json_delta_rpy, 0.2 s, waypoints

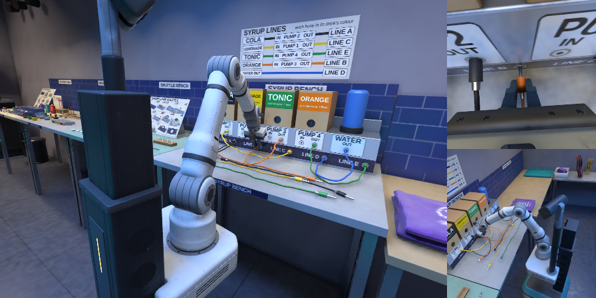R 674 174 49, 49 7 -87, 15 -99 0, 15. Base. Camera -331 -458 348, 72 64 -27, 67 -74 4

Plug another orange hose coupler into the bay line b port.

{"arm": {"position": {"x": 16.9, "y": 2.5, "z": -1.0}, "rotation": {"roll": 0.0, "pitch": -0.1, "yaw": 0.0}, "grip": 0.00}, "base": {"forward": -0.1, "left": 0.0, "turn_left": 0.0}}
